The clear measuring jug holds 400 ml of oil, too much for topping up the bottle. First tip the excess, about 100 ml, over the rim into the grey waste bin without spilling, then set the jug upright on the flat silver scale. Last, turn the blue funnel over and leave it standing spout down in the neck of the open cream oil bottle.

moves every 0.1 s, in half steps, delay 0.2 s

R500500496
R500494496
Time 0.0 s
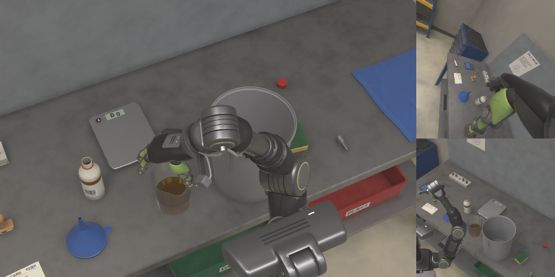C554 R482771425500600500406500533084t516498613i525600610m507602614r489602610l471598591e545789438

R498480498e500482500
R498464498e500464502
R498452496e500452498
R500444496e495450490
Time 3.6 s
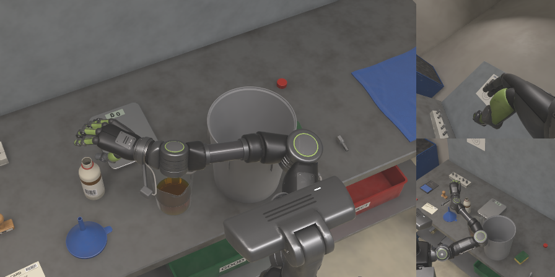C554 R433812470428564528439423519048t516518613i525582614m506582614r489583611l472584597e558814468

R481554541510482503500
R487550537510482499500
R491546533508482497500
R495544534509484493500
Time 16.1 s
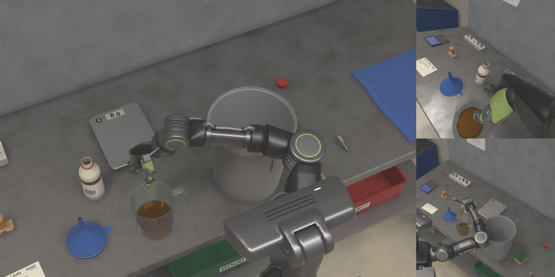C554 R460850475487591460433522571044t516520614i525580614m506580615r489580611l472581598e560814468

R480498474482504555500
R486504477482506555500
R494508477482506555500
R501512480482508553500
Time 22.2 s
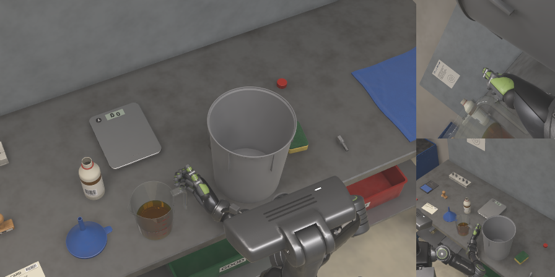C554 R481879484402483489489497599000t561587573i526582594m505585600r485580595l465570582e590851446

R500500500
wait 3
R494498498
R490498495
R483500491e492516495
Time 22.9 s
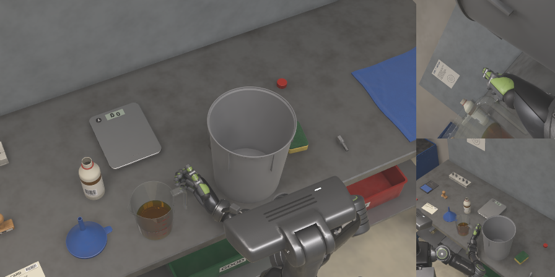C554 R481879485402483489489497599000t561587573i526582594m505585600r485580595l465570582e591851446

R477502488
R473500488
R475500488
R479498488
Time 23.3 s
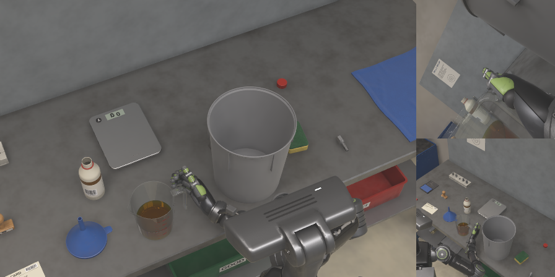C554 R478879483402483489489497599000t561587573i526582594m505585600r485580595l465570582e589854446

R485498491
hold
hold
hold
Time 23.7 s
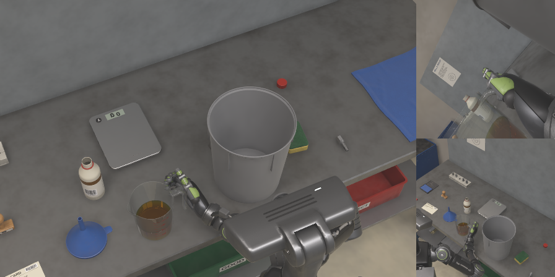C554 R474879481402483489489497599000t561587573i526582594m505585600r485580595l465570582e587856446

Ri499489495m500488494r501489494l501491495
hold
Ri500490494m500489494r501489494l501492495
Ri500491493m500490493r501490493l501493494
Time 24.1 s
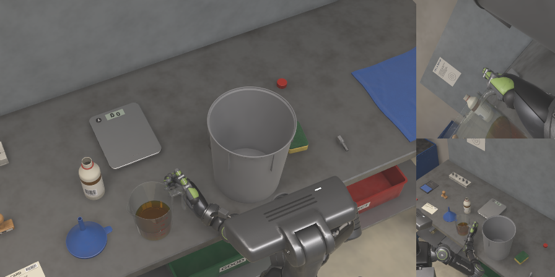C554 R474879481402483489489497599000t561587573i526579593m505582599r485577594l465568581e587856446

Ri500492493m500491492r500491492l501494493
Ri500493493m500492492r500492492l501494493
Ri500494492m500494491r500494491l500496493
Ri500495492m500494491r500495491l500496493
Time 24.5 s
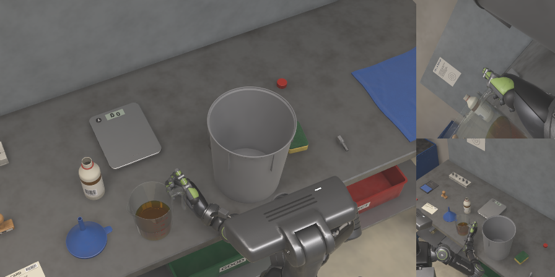C554 R474879481402483489489497599000t561587573i525566585m505568589r486563584l467557573e587856446

Ri500494492m500494491r500495491l500496493
Ri500494491m500493490r500494491l500496493
Ri500494491m500494490r500495490l500496492
Ri500500499m500500499r500500499l500500499
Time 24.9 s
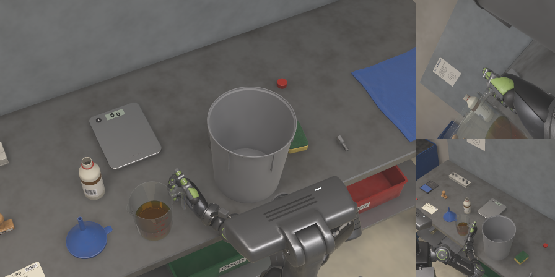C554 R474879481402484489489497599000t561587573i525559575m505560578r486556573l467552565e587856446

Ri499500500m501500500r501500500l500500501
Ri500500499m501500500r501500500l500500501
Ri500500499m500500499r500500499
Rl500501500
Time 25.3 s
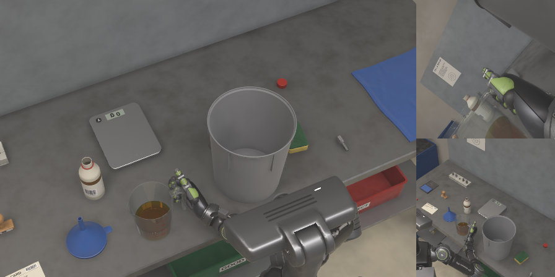C554 R474879481402483489489497599000t561587573i525555570m505556572r486553568l467550560e587856446

Ri500500499m500500499r499500499l500500499
hold
hold
R500490496m500500499r500500499
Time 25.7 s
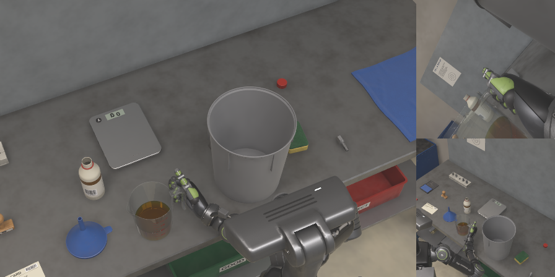C554 R474879481402483489489497599000t561587573i525555569m505556571r486552567l467550560e587856446

R500476494i500500499
R498448494e517490493
R496426496500498502500m500500499e521486492
R494406496t497501500i500500499e521484492
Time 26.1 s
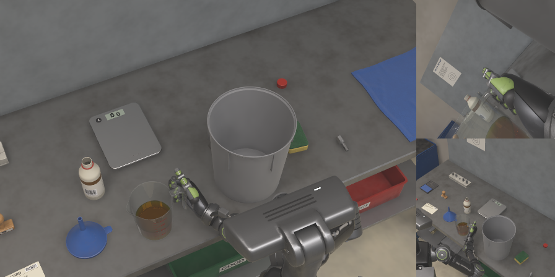C554 R474878481402484489489497599000t561587573i525555569m506556570r486552565l467549559e588856446

R492400495500496502500t496502500m500500499r500500499e519484493
R490394497500494502500t496502499m500500499e514484499
R490392499498494504500t496502499i501500498m500500498
R492396499498494502500r500500499
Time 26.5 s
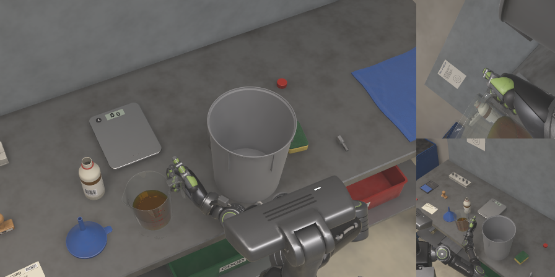C554 R473861481402484487487497599000t559588573i524554570m506556569r486552565l467549559e592853444

R496398502500492502500t497501499i501501496m500500497r500500498l500500499
R502400504500492502500t497501500i500501496
R507402509500492502500m500500497r500500498
R513406513500492500500i500500497r500500498l500500499
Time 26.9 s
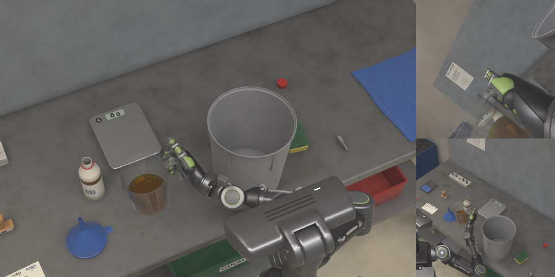C554 R471840481403483482482497598000t555590572i525553569m506556567r486552564l467549559e594846446

R521412520502494498500m500500498r500500498
R530414524504494496500m500500498r500500498
R538418527504494496500m500500498r500500498l500500499
R549422536504494494500t501499500m500500497r500500498
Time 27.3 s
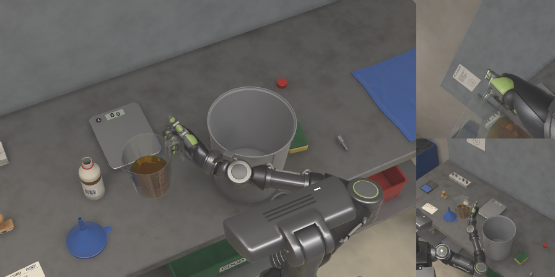C554 R474822484404485476477497597000t553591573i525553568m506556564r486552561l467549558e597836448

R559430543507496492500t503499500i500500497
R569436547509498493500t505498501r500500498l500500499
R576444550509498491500t507497501
R580452552511500489500i501500497r500500498
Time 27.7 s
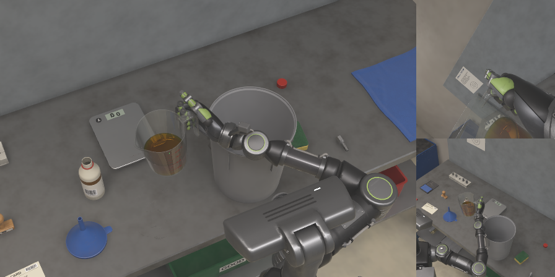C554 R483807491405491472472495596000t554590572i525553567m506555563r486552559l467549557e601825444

R582460552511502487500m500500497l500500499
R586466553511502487500
R586474553511502485500i500500497r500500498
R584478552513504485500l500500499
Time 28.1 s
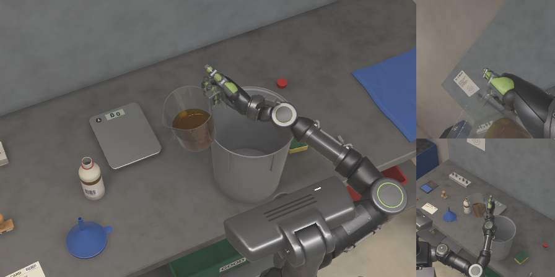C554 R500798503404501471471490595000t561587573i525552566m506555562r486551559l467549556e605822439

R582482550513506483500m500500497
R583488546511506483500
R583494542511506481500i500500497l500500499
R583498542513508481500
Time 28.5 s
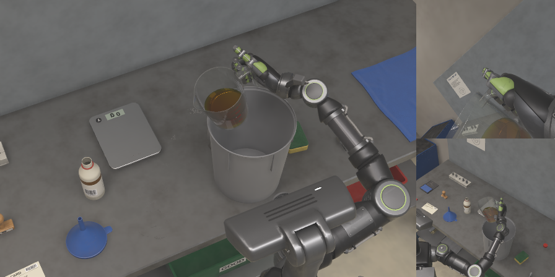C554 R518794514404515474472484595000t561587573i525551566m506554562r486551558l467549555e605820438

R583500546513508481500r500500498
R581502544514506479500l500500499
R577506542514506477500
R575514538514508477500m500500497
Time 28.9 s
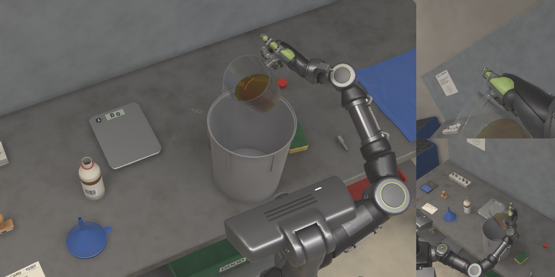C554 R536795524406529481475479594000t561587573i524550565m506554561r486551558l467549554e604818439

R572522533514508477500i501500497
R566532527514506479500
R557538520511504481500
R539536513507504486500
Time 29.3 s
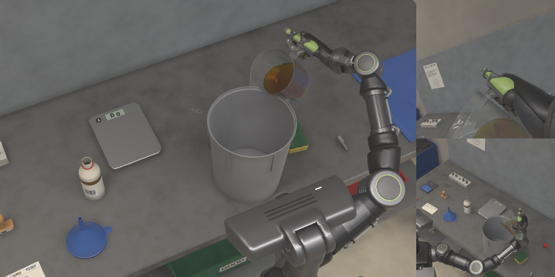C554 R553799533412546490476474593000t562587573i524550564m506553561r486551558l467549554e602816443

R522526506505502490500
R506510498
hold
R496496496
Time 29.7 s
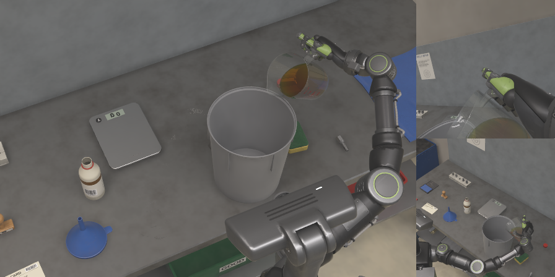C554 R563807537416554495475470592000t562587573i525550564m506553560r486551558l467549554e601817444

R498496498500500498500i500500497
hold
hold
R496496496500500498500
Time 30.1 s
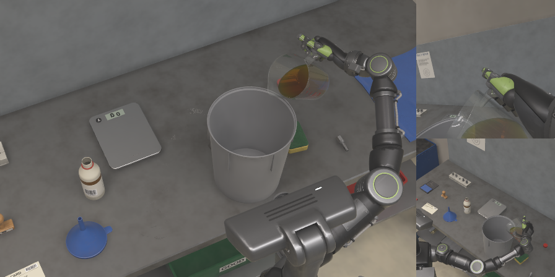C554 R563807537417555495475470592000t562587573i525550564m506553560r486550558l467549554e601817444

Rr500501498
hold
hold
Rm500500497
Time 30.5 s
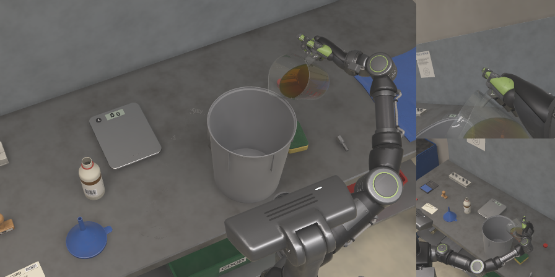C554 R563808537417555495474470592000t562587573i524549564m506553560r486550558l467549554e601817444

hold
hold
hold
hold
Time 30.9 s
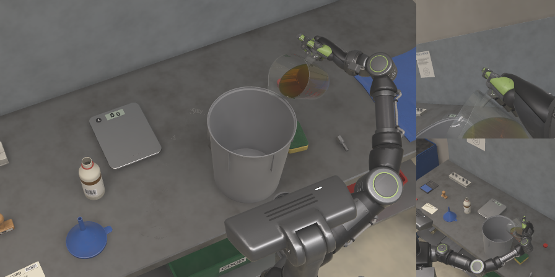C554 R563808538417555495475470592000t562587573i524549564m506553560r486550558l467549554e601817444

hold
hold
hold
hold
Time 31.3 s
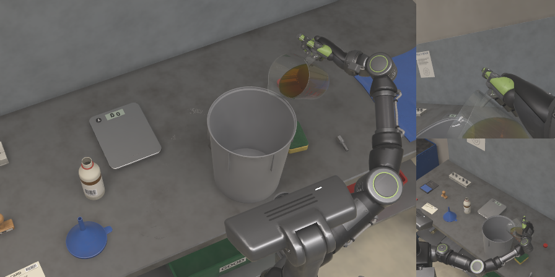C554 R563808537417555495475470592000t562587573i524549564m506553560r486550557l467549554e601817444

hold
R494494496497502492500
R492494495493504483500
R488494493492504477500
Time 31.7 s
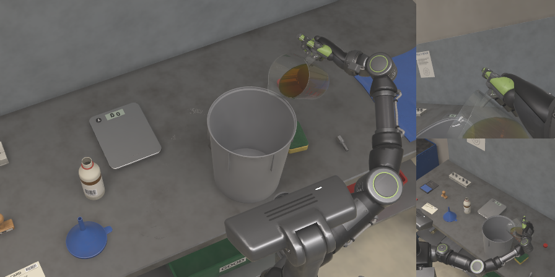C554 R563808537417555495475470592000t562587573i524549564m506553560r486550557l467549554e601817444

R487492491494504475500
R485492491498502478500
R487492491500502480500
R489490491501502482500
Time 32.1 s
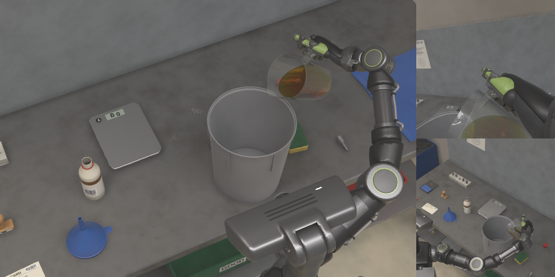C554 R562807537425566494474479594000t562587573i524549563m506553560r486550557l467549554e600811444

R489490491505500484500
R491490491505500486500
R493492491505500490500
R492492493505500492500
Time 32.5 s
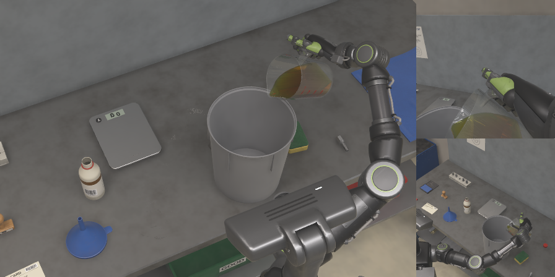C554 R559807536434575495472481594000t562587573i524549563m506553559r486550557l467549554e600807442

R494492494
R494492496502500496500
R496494496502500496500
hold
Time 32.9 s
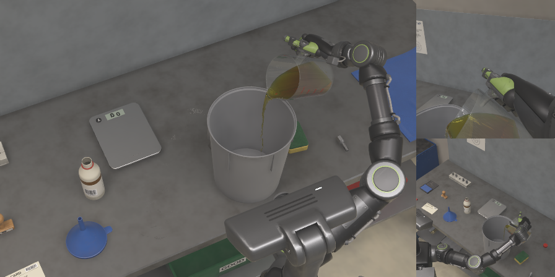C554 R559806535437578497471480594000t562587573i524549563m506553559r486550557l467549554e600805441

hold
hold
hold
hold
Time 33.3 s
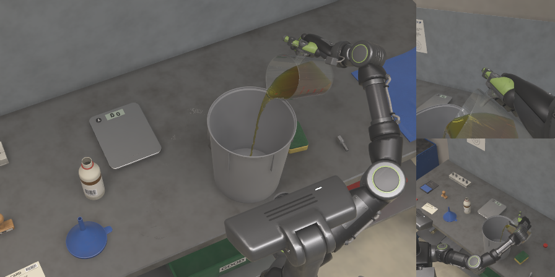C554 R558806535438579498471479593000t562587573i524549563m506553559r486550557l467549554e600805441

hold
hold
hold
hold
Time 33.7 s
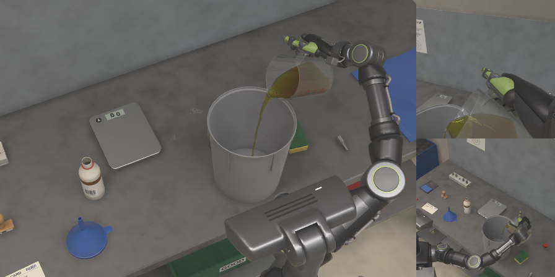C554 R558806535438579498471479593000t562587573i524549563m506553559r486551557l467549554e600805441

hold
hold
hold
hold
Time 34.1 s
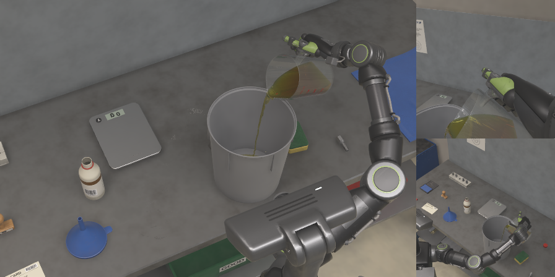C554 R558806535438579498471479593000t562587573i524549563m506553559r486551557l467549554e600805441

hold
hold
hold
hold
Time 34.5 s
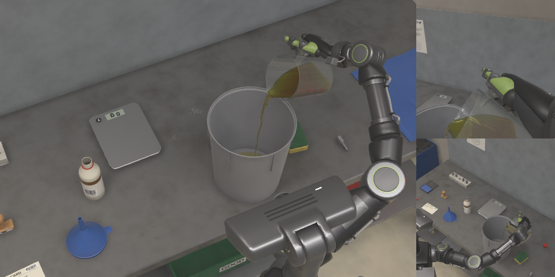C554 R558806535438579498471479593000t562587573i524549563m506553559r486551557l467549554e600805441

hold
hold
hold
hold
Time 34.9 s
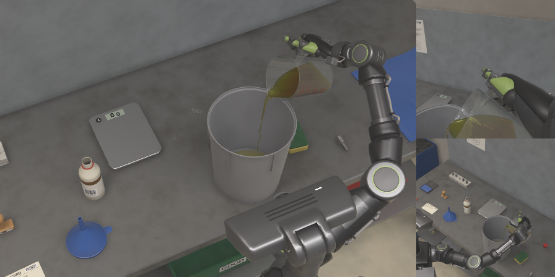C554 R558806535438579498471479593000t562587573i524549563m506553559r486551557l467549554e600805441

hold
hold
hold
hold
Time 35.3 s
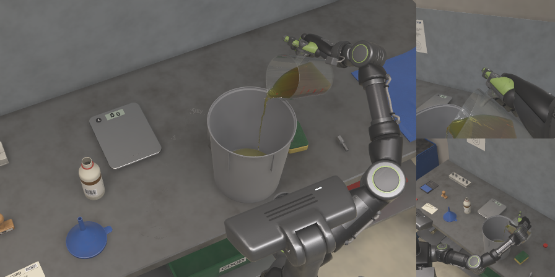C554 R558806535438579498471479593000t562587573i524549563m506553559r486551557l467549554e600805441

hold
R498496498498500500500
R502498498498500504500
R506502502493500510500
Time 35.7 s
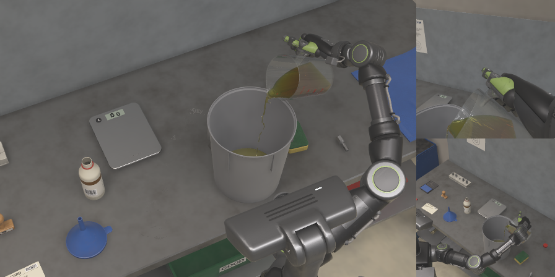C554 R558806535438579498471479593000t562587573i524549563m506553559r486551557l467549554e600805441

R512506505491500515500
R516506507489500519500
R518504505486500523500
R516506505484500525500
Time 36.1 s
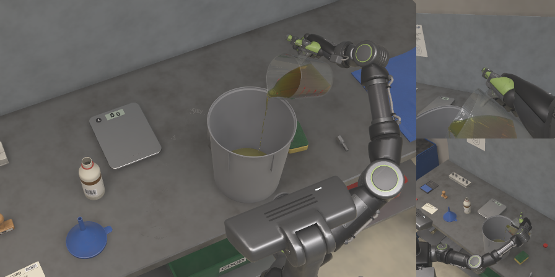C554 R560807536433574495472482594000t562587573i524549563m506553559r486551557l467549554e600807443

R514508505484500525500
R508504503491500515500
R500498500498500506500
R496496496
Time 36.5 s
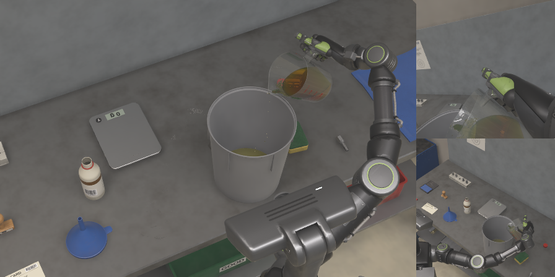C554 R564808538421560487475487596000t562587573i524549563m506553559r486551557l467549554e598811447

hold
hold
hold
hold
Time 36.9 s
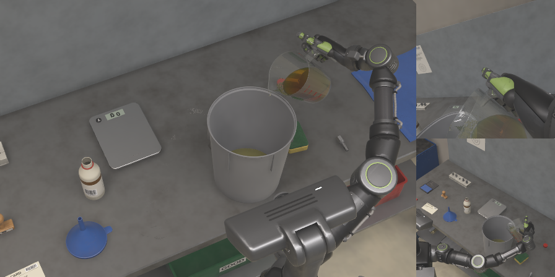C554 R564808538419557487475487596000t562587573i524549563m506553559r486551557l467549554e598812447

R496496496
hold
hold
hold
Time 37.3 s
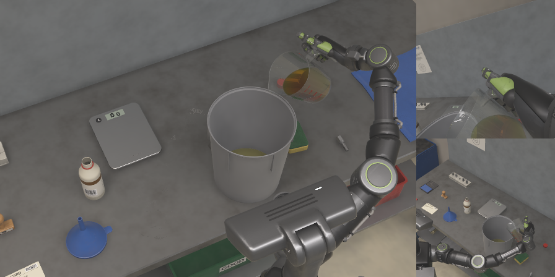C554 R564808538419557487475487596000t562587573i524549563m506553559r486551557l467549554e598812447

R495494490501500492500
R491492485501500484500
R489490481504500478500
R487490481506500474500
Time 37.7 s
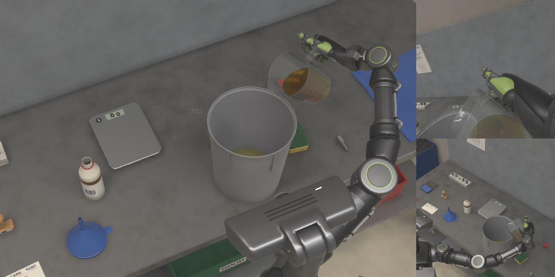C554 R564808538420558487475487596000t562587573i524549563m506553559r486551557l467549554e598811447

R487492483506500474500i501500497e503486490
R485494487506498478500e500492494
R485492489507498481500e501490492
R487490489507500482500e501482490
